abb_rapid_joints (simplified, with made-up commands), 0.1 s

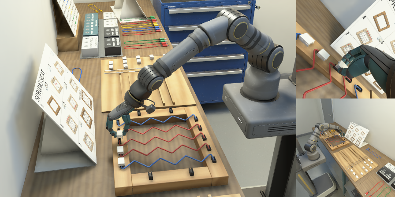R joints -30 44 -12 75 -15 27 36, 623 201 72, 1 0 -100, 100 -1 1, 14, tips 13 26 104, 19 52 105, 6 52 105. Torso joints 575. Base. Camera 636 1123 743, -10 -85 -51, -99 13 -2
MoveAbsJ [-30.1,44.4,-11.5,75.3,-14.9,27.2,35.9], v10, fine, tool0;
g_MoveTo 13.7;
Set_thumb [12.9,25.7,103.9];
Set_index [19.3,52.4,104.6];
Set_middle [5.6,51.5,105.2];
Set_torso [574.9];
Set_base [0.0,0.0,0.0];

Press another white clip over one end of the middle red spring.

MoveAbsJ [-29.8,45.2,-11.1,74.9,-15.3,26.5,34.6], v40, fine, tool0;
g_MoveTo 0.1;
Set_thumb [14.4,43.2,97.5];
Set_index [18.3,44.9,102.0];
Set_middle [4.6,41.8,101.1];
Set_base [0.2,0.2,0.0];
